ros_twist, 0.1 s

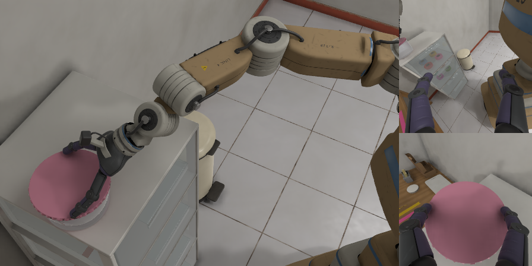R 732 -303 973, 80 -3 -60, -3 -100 1, 126, tips 0 -74 143, 0 77 143. L 286 90 971, 0 -89 -46, -97 11 -22, 126, tips 0 75 146, 0 -74 147. Camera 628 241 1795, -18 -57 -80, -96 29 0

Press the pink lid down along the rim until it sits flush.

right_twist: {linear: {x: -0.006, y: 0.000, z: 0.066}, angular: {x: 0.00, y: 0.00, z: 0.00}}
right_gripper: {position: 0.126}
right_thumb: {thumb_x: 0.000, thumb_y: 0.012, thumb_z: 0.010}
right_index: {index_x: 0.000, index_y: -0.059, index_z: 0.023}
left_twist: {linear: {x: -0.005, y: 0.002, z: 0.001}, angular: {x: 0.00, y: 0.00, z: 0.00}}
left_gripper: {position: 0.126}
left_thumb: {thumb_x: 0.000, thumb_y: 0.000, thumb_z: 0.000}
left_index: {index_x: 0.000, index_y: 0.000, index_z: 0.000}
